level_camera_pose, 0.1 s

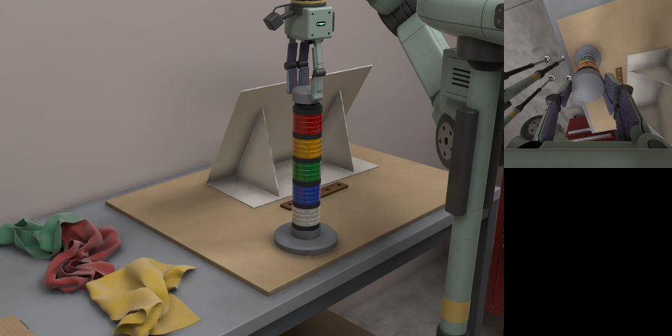R 98 282 1180, 0 100 0, -46 0 89, 54. Base. Camera 613, -1 35 94, 100 2 0
R525571545500600500454500589054 B500500500

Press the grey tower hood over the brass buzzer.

R525572545500600500454500589045
